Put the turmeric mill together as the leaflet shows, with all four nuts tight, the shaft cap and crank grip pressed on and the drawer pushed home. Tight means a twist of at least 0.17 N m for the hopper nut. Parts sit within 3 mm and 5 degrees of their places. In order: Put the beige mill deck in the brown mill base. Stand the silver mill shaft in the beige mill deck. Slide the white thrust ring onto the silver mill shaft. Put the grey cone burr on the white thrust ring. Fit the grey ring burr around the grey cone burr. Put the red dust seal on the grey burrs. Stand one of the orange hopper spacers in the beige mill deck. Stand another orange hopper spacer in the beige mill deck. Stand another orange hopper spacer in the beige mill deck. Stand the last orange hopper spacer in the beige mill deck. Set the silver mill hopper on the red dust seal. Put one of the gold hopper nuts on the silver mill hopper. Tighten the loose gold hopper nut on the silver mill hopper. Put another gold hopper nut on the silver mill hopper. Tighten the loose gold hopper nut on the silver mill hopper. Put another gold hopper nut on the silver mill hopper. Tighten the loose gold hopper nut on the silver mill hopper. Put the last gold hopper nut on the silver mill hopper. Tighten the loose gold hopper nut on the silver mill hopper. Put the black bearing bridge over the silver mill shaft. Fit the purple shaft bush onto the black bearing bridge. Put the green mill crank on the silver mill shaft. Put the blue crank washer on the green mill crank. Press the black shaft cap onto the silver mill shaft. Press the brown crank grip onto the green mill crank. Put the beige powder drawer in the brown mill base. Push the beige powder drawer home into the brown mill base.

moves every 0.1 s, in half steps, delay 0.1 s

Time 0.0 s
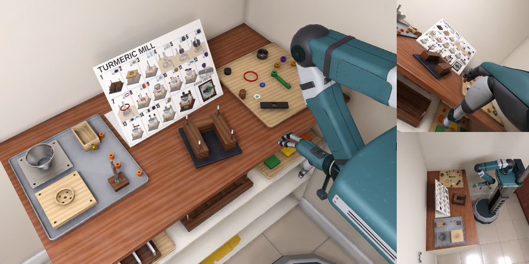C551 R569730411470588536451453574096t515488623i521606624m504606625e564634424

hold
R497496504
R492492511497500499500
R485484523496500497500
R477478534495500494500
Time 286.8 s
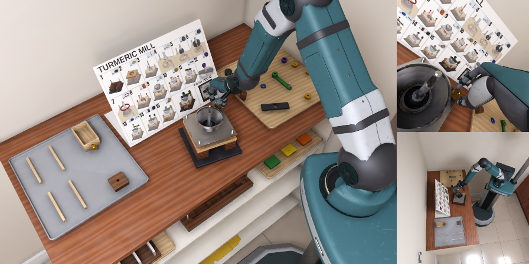C551 R514729466500600500450500587006t507532624i522562626m506544569e550596411

Rt510508497i495492497
Rt509509497
Rt505498500i498501500
Rt503495500i499504500
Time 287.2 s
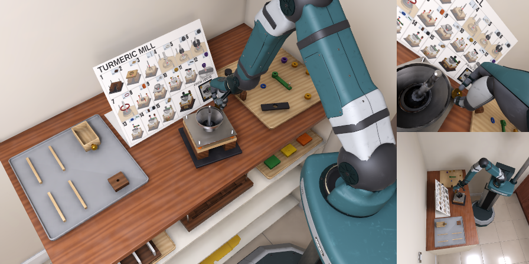C551 R514728466500600500450500587008t514531624i515564625m506544569e550596411

Rt502495500i500504500
Rt496497500i505503500
Rt488501500i511499500
Rt484505500i515495500
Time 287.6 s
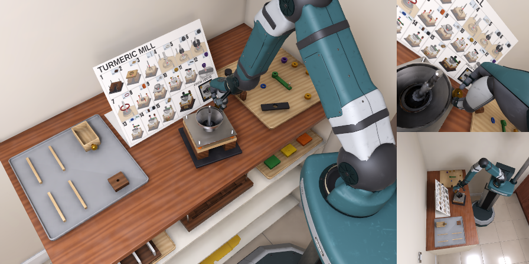C551 R514729466500600500450500587015t514526624i517568626m506544569e550596411

Rt487508500i512492500
Rt495508500i505492499
Rt503510499i497491498
Rt508510499i494490498
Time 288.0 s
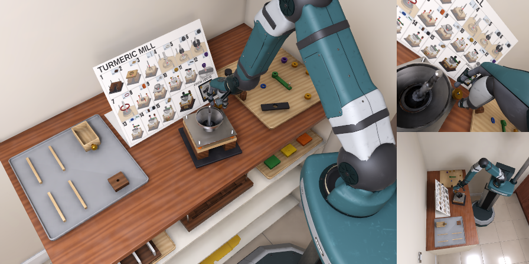C551 R514729466500600500450500587003t500533624i531560625m506544569e550596411

Rt508506500i495493499
Rt508504500
Rt508504499i496495498
Rt509504498i495495497
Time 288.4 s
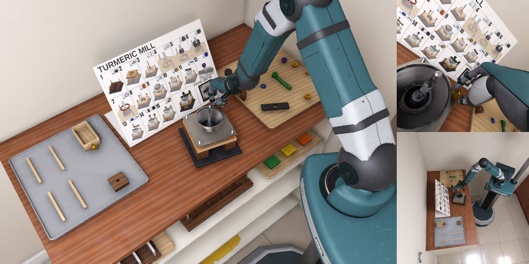C551 R514728466500600500450500587000t504536624i527558626m506544569e550596411

Rt510504498i494495497
Rt510504498i493495497
Rt510505498i493494497
Rt510505498i494494498
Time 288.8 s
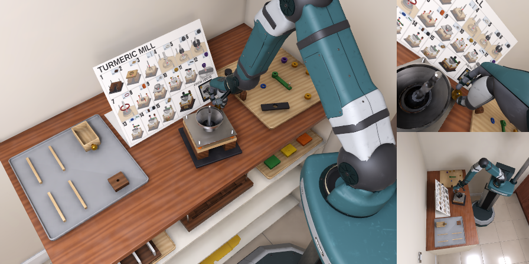C551 R514728466500600500450500587001t510535623i521559625m506544569e550595411

hold
Rt503494501i497506501
Rt501491501i498509501
Rt501490501i498510501
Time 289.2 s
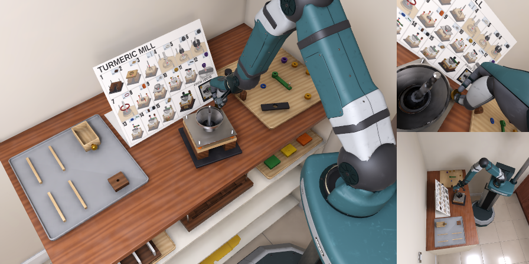C551 R514728466500600500450500587001t516535622i516558624m506544569e550595411

Rt497491501i502508501
R500504500t491497501i509502501
Rt485503500i514497500
Rt485507500i514493500
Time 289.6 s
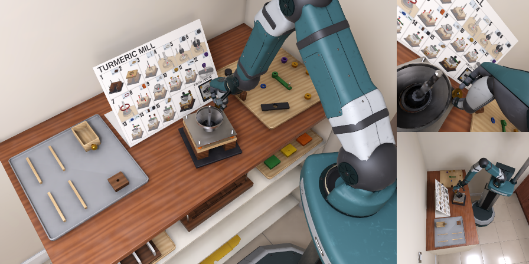C551 R514729466500600500450500587015t511526624i520568626m506544569e550596411

Rt491508500i507492499
Rt500509500i500491499
Rt507510499i495490498
Rt508509499i494491498
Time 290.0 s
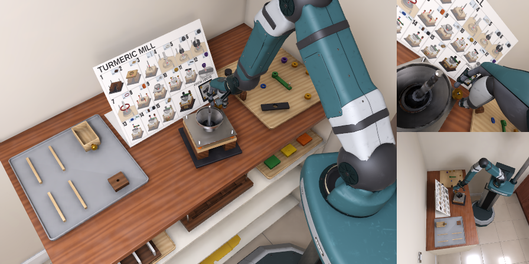C551 R514729466500600500450500587001t501535624i530558625m506544569e550596411

Rt508505500i496494499
Rt508504500i496494498
Rt509504499i495495498
Rt510504498i494495497
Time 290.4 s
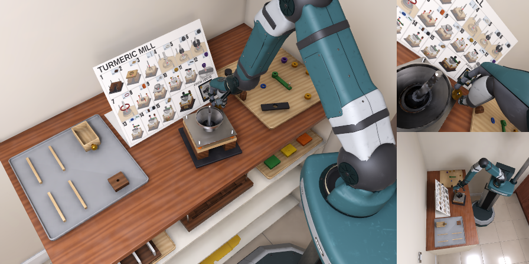C551 R514728466500600500450500587001t504535624i527558626m506544569e550596411

Rt511504498i493495497
Rt511505498i493494497
Rt511506498i494493498
Rt510508498i496492498
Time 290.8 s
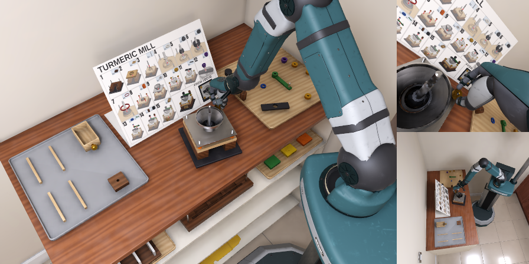C551 R514728466500600500450500587007t510532624i519562625m506544569e550596411

hold
Rt503495500i498504500
Rt501490501i498508500
Rt499490501i500508500
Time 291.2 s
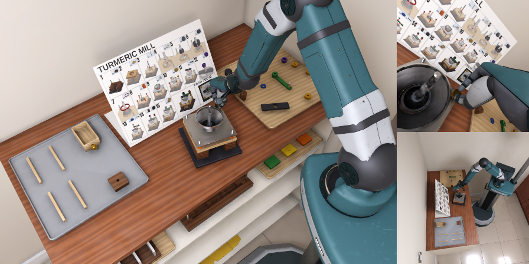C551 R514728466500600500450500587003t516535622i516562625m506544569e550596411

Rt493492502i505504500
Rt487498501i512498500
Rt484505500i514494500
Rt489508500i511492500
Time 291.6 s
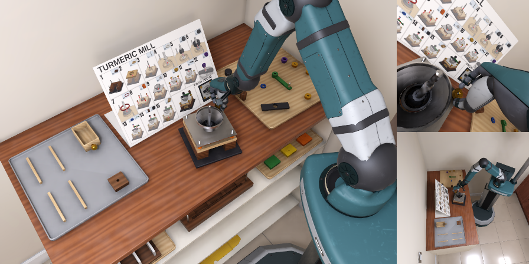C551 R514729466500600500450500587014t508527624i523567625m506544569e550596411

Rt497508500i504492500
Rt504510500i497490499
Rt508510499i494490498
Rt508506500i495493498
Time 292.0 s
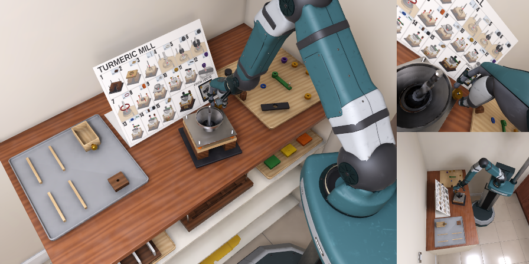C551 R514729466500600500450500587001t502535624i529558626m506544569e550596411

Rt508505499
Rt508504499i495494497
Rt509504498i494494497
Rt510504498i493495497
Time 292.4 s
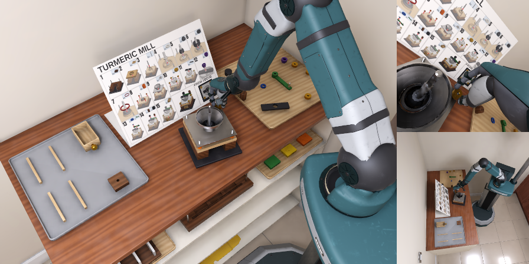C551 R514729466500600500450500587002t504534624i527559626m506544569e550596411

Rt511505498i493494497
Rt511506498i493493497
Rt511507498
hold
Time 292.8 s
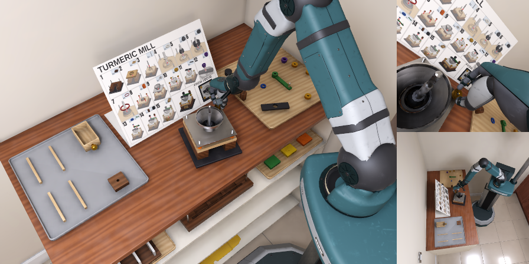C551 R514728466500600500450500587006t511532624i518562625m506544569e550596411

Rt504496501i498504501
Rt502490501i498509501
Rt501490501i498510501
Rt496491501i503508501
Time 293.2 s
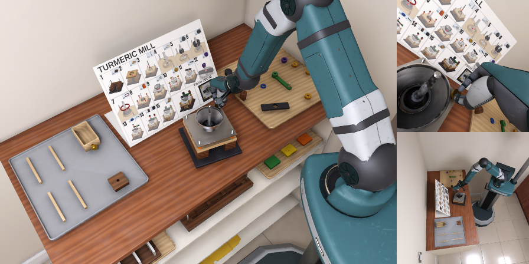C551 R514728466500600500450500587006t517532623i515563625m506544569e550596411

Rt489498501i510501501
R500500500t484504500i514496500
Rt486507500i513493500
Rt493508500i506492500
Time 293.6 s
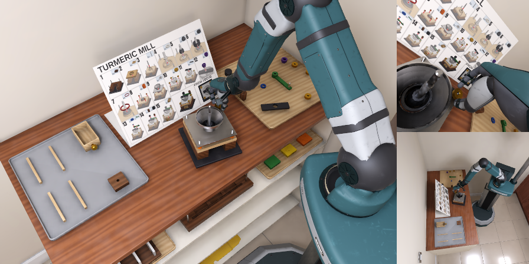C551 R514729466500600500450500587012t504528624i527565626m506544569e550596412

Rt502509500i499491499
Rt507510499i494489498
Rt509507500i495492498
hold
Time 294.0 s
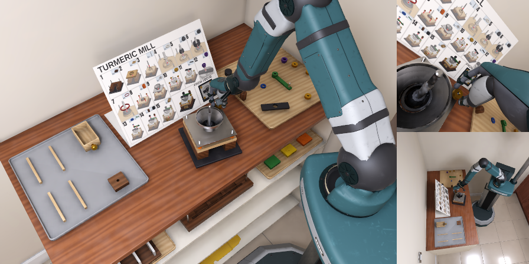C551 R514729466500600500450500587000t502536624i528558626m506544569e550596412

Rt508505499i495494497
Rt509505498i494495497
Rt510504498i493495497
Rt511505498i494494497
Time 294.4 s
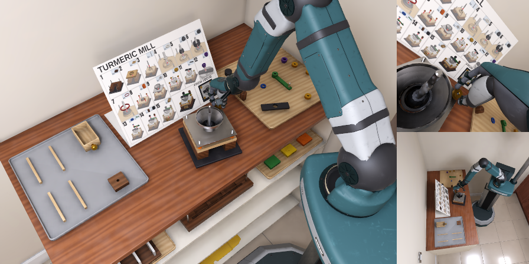C551 R514729466500600500450500587004t505534624i525560626m506544569e550596411

Rt511506498i494493498
Rt511508498i495492498
hold
Rt506500500i497500500
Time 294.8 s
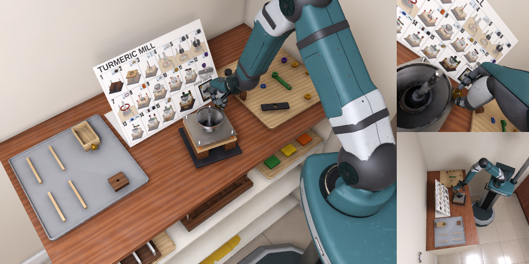C551 R514729466500600500450500587009t512530624i517564626m506544569e550596411

Rt504497499i498502499
Rt503495499i498504499
Rt500497499i501503499
Rt492499500i507501500
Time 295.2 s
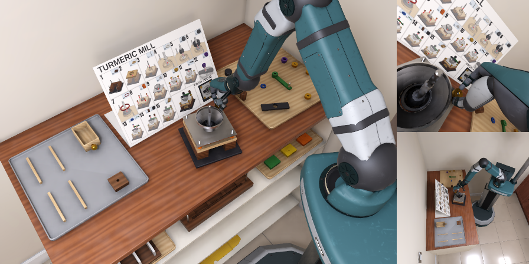C551 R514729466500600500450500587014t516526624i515567625m506544569e550596412

Rt486503500i513497500
Rt484507500i514494500
Rt490508500i509492500
Rt498509500i502492499
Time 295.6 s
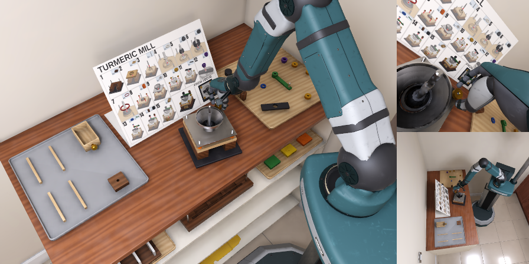C551 R514729466500600500450500587010t502529624i529564626m506544569e550596412

Rt506510499i496490498
Rt508510499i494490498
Rt508505500i495493499
Rt508504500i496494498
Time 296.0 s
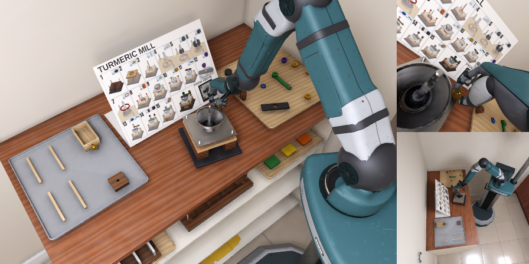C551 R514729466500600500450500587000t502536624i528558626m506544569e550596411

Rt509504499i496495497
Rt510504499i495495497
Rt510505498i493495497
Rt511505498i493494498
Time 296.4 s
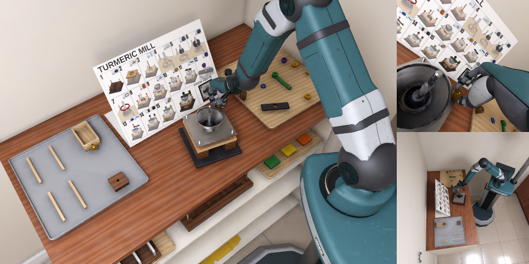C551 R514729466500600500450500587004t506533624i525560626m506544569e550596411

Rt511506498i494493498
Rt510508498i496492498
hold
Rt504498500i497502500
